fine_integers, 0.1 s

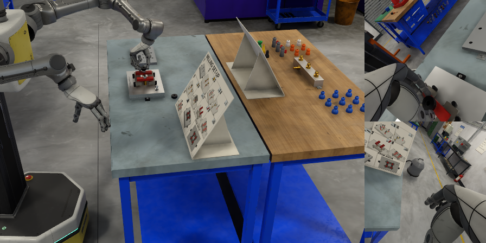R 502 -449 212, 0 1 -100, 94 -34 0, 104, tips 9 -10 133, 25 112 135, 6 113 135, -11 113 131. L 613 247 92, 18 -4 -98, 96 -19 19, 24, tips 15 -28 134, 24 -72 135, 6 -65 135, -11 -47 60. Base. Camera 842 -1718 1035, -1 84 -54, 100 2 0
50243,-44850,21210,-25686,-18001,-40,10370,877,-991,13309,2487,11226,13491,650,11269,13534,-1137,11309,13134,61283,24690,9231,23077,18937,1733,2385,1491,-2826,13392,2443,-7153,13534,552,-6509,13481,-1058,-4670,6040,0,0,0

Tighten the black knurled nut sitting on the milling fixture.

50230,-44830,21234,-25686,-17998,-46,10370,878,-985,13311,2491,11221,13493,655,11266,13535,-1140,11305,13136,61311,24819,9849,18133,24147,2349,3291,1391,-2426,13392,2443,-7853,13534,652,-7509,13481,-1058,-4470,6440,-11,-9,-4
